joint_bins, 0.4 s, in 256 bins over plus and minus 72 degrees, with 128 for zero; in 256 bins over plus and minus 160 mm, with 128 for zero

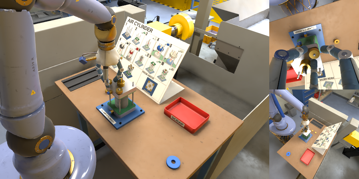R joints -7 5 9 118 -1 58 -22, 402 99 164, 0 0 -100, 78 63 0, 36, tips 0 -26 147, 22 13 147, -22 12 146. Torso joints 514. Base. Camera 1 -407 646, 57 52 -64, 69 -72 3

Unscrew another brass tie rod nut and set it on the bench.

128 128 128 128 128 128 128 45 128 133 128 125 126 128 131 126 128 128 128 128 128
